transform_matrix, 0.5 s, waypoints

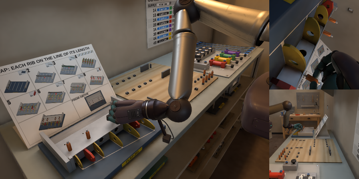R 514 264 87, 94 -25 -25, 26 97 1, 1, tips 17 35 106, 19 56 107, 6 45 64, -10 42 57, -22 41 52. Base. Camera 76 590 444, 63 -62 -46, -72 -69 -7
matrix: -0.238 0.262 0.935 0.514 0.075 0.965 -0.251 0.264 -0.968 0.010 -0.249 0.087; gripper: 0.001; thumb: 0.017 0.035 0.106; index: 0.019 0.056 0.107; middle: 0.006 0.045 0.064; ring: -0.010 0.042 0.057; little: -0.022 0.041 0.052
base: 0.000 0.000 0.000

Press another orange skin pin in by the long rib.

matrix: -0.237 0.262 0.936 0.514 0.075 0.965 -0.251 0.264 -0.969 0.011 -0.249 0.083; gripper: 0.000; thumb: 0.018 0.038 0.104; index: 0.020 0.052 0.106; middle: 0.007 0.045 0.064; ring: -0.010 0.042 0.058; little: -0.021 0.041 0.052
